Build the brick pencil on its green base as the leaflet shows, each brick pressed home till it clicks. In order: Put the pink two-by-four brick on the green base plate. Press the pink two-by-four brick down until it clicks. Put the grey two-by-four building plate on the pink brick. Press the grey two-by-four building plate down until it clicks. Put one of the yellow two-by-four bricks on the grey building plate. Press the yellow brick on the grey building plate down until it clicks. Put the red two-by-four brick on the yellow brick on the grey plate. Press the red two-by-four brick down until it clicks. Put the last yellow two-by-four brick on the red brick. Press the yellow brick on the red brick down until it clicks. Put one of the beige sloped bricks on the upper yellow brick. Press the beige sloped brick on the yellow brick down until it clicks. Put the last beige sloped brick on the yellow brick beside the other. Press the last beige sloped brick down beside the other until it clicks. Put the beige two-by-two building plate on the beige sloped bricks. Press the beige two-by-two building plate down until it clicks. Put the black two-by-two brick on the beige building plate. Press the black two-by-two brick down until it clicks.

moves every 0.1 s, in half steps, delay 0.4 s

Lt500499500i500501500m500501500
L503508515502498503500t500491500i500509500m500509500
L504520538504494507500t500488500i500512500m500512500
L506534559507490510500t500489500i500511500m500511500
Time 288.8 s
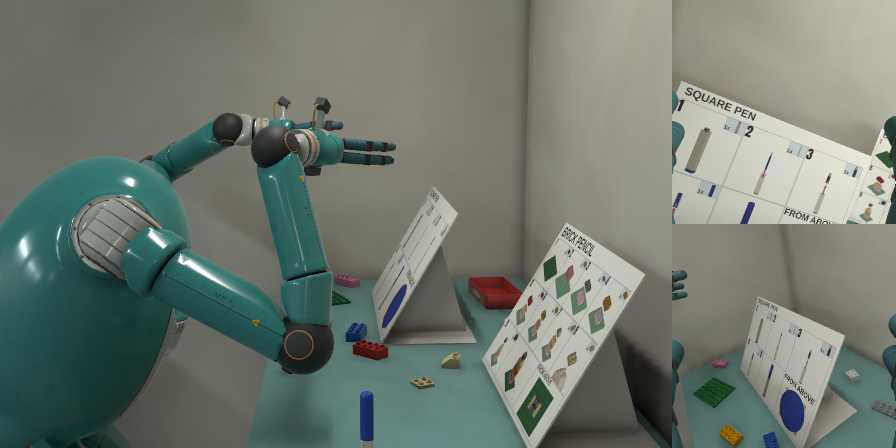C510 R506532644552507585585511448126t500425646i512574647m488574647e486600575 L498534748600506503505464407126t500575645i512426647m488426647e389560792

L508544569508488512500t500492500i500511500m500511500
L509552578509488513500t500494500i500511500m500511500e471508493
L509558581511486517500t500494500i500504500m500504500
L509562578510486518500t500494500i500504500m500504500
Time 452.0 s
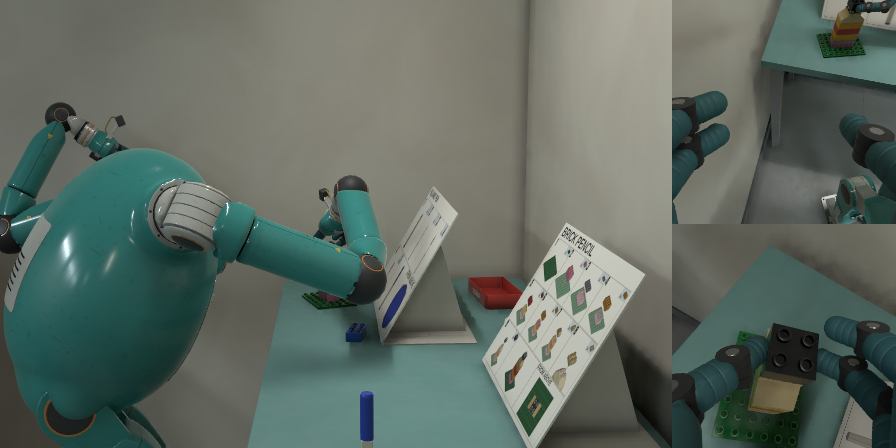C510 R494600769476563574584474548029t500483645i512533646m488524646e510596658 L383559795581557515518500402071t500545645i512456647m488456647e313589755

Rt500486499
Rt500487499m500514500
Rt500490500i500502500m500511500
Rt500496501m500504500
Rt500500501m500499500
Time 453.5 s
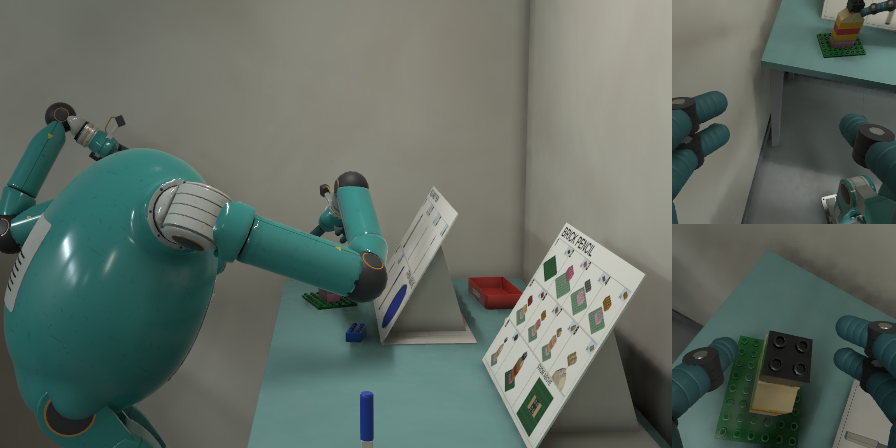C510 R495595769476563574586479546069t500457645i512543646m488543646e511593660 L383559795581557515518500402071t500545645i512456647m488456647e313589755

R519514504497508509500
R508518502499504506500
R503522501
R500526500
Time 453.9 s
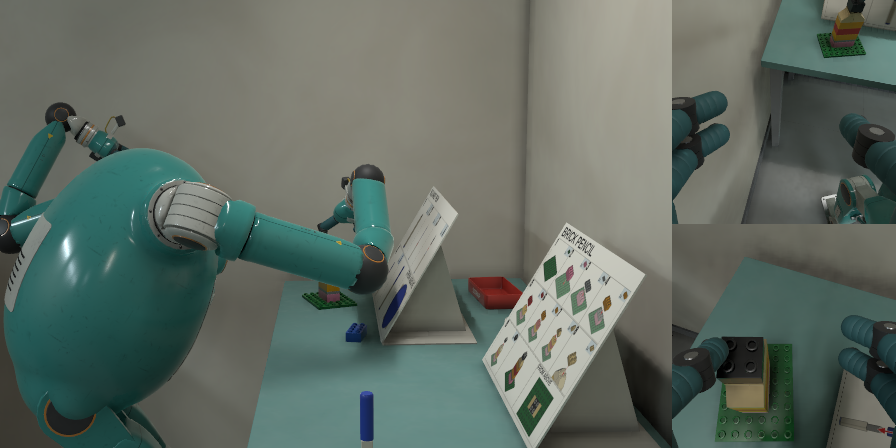C510 R505595772476563574594497533072t500455645i512544646m488544646e511591662 L383559795580557515518500402071t500545645i512456647m488456647e313589755

R500534500
R500536500
R502540499
R503538501t500500501
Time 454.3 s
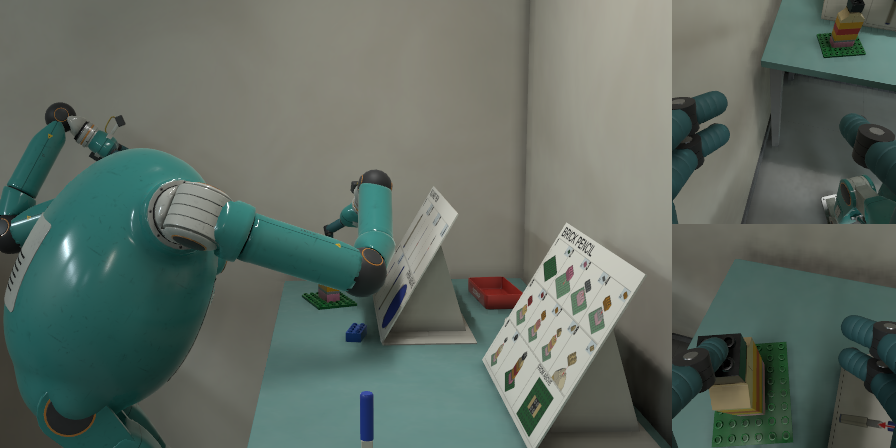C510 R506597772475562575595500531073t500454645i512544646m488544646e510594662 L383559794581557515518500402071t500545645i512456647m488456647e313589755

R503530501
R500512500
R500494500
R500490500t500500501
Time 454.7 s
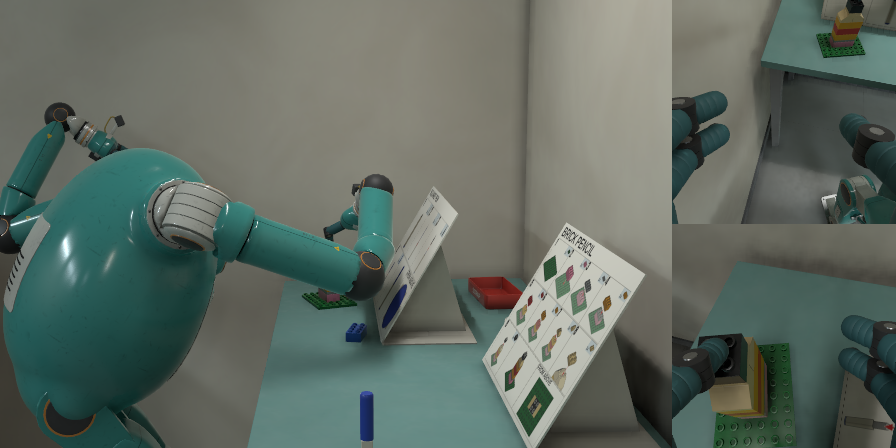C510 R506598772473560575595503531072t500455645i512544646m488544646e510595662 L382559794581557515518500402071t500545645i512456647m488456647e313589755

R500492500500500493500t500500501
hold
Rt500500499
R500496500t500500499
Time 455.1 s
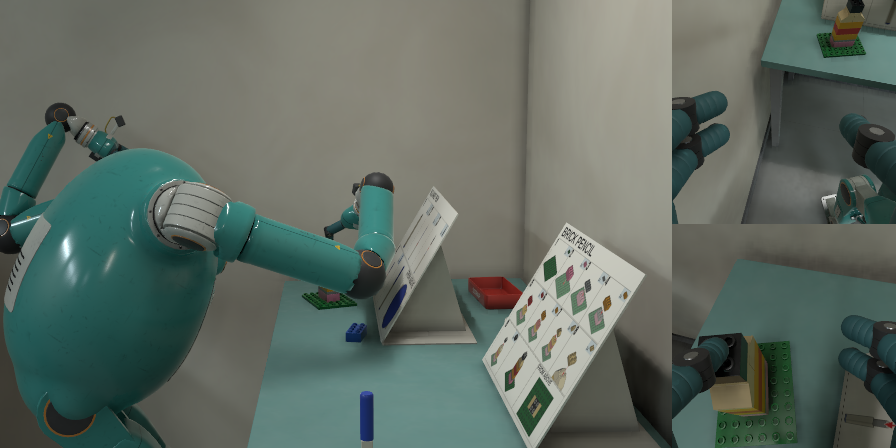C510 R506597772475562574595501531072t500455646i512544646m488544646e511593662 L383559795580558515518500402071t500545645i512456647m488456647e313589755

R502474499
R503448493
R509436477
R514436459
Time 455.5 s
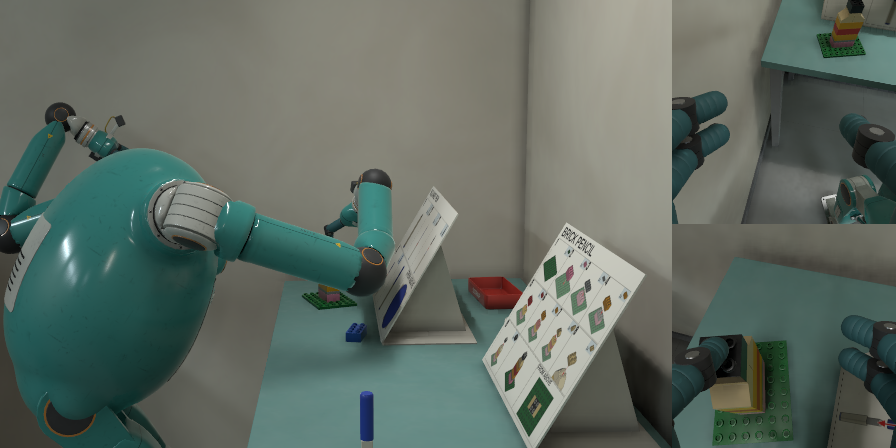C510 R506596772476563574595500531072t500455646i512544646m488544646e511592662 L383559795581557515518500402071t500545645i512456647m488456647e313589755

R516448448
R518460444
R517472450
R514480459
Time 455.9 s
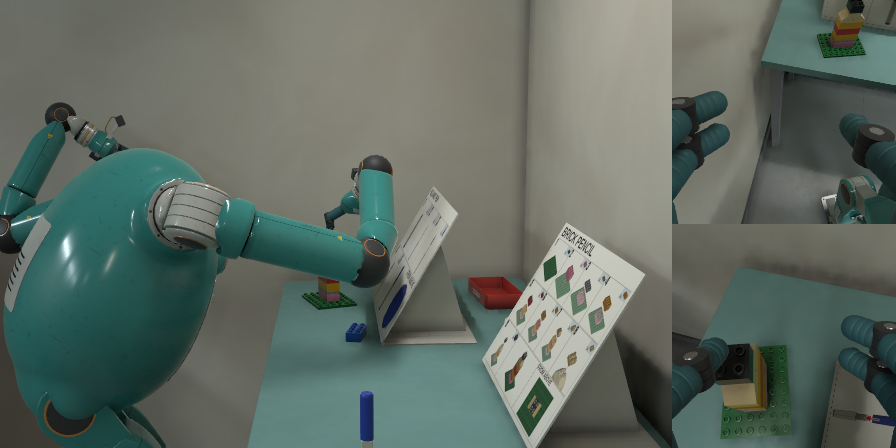C510 R508585768476563574595500531072t500455645i512544646m488544646e514586661 L383559795581557515518500402071t500545645i512456647m488456647e313589755

R509490477e505492479
R503498493
hold
hold
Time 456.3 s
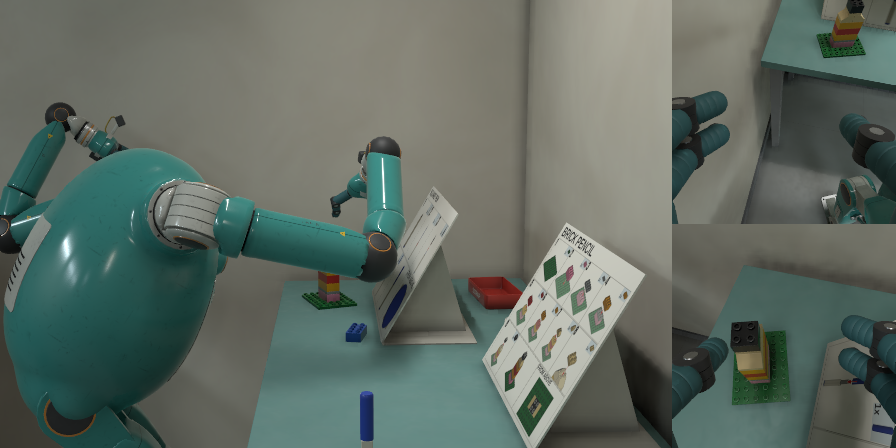C510 R511577757476563574595499531072t500455645i512544646m488544646e516584653 L383559795581557515518500402071t500545645i512456647m488456647e313589755

hold
hold
hold
hold
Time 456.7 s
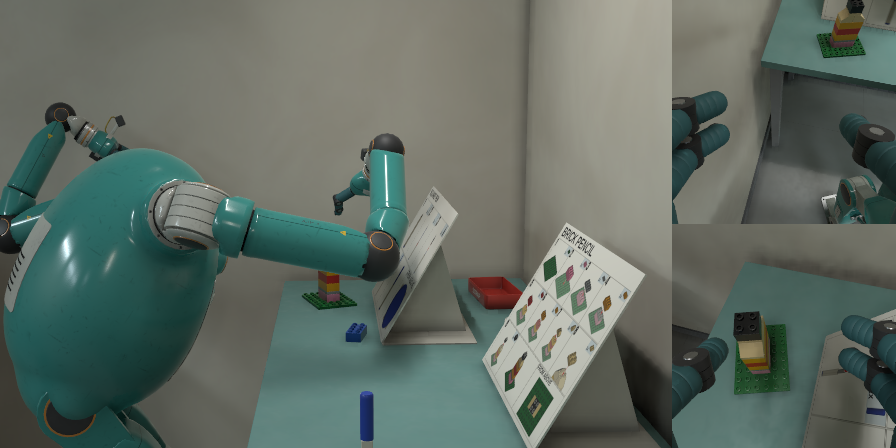C510 R512576755476563574595499531072t500455645i512544646m488544646e516583652 L383559795581557515518500402071t500545645i512456647m488456647e313589755

hold
hold
hold
hold
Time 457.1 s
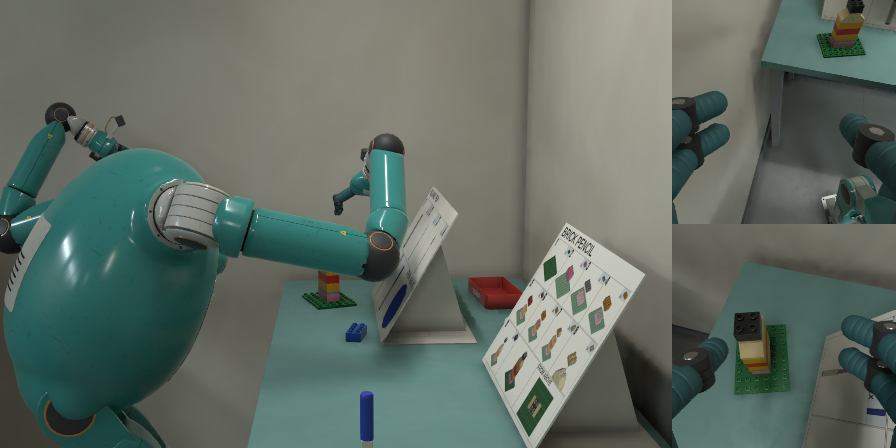C510 R512576755476563574595500531072t500455645i512544646m488544646e516583652 L383559795581557515518500402071t500545645i512456647m488456647e313589755

hold
hold
hold
hold
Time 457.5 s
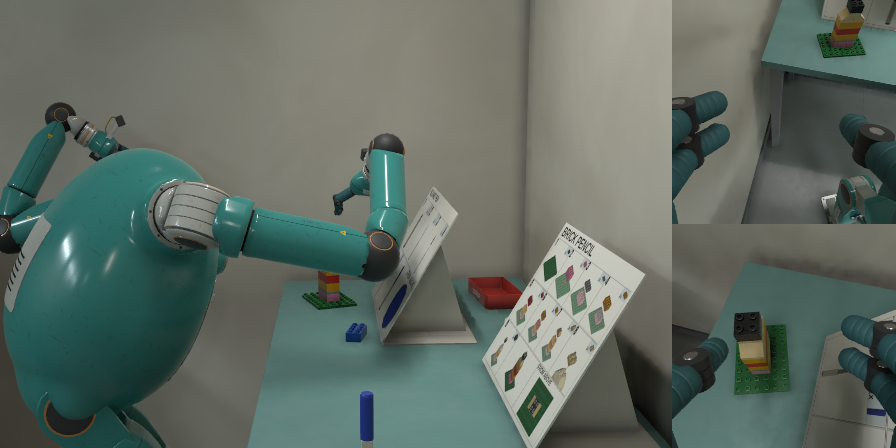C510 R512576755476563574595500531072t500455645i512544646m488544646e516583652 L383559795581557515518500402071t500545645i512456647m488456647e313589755

done
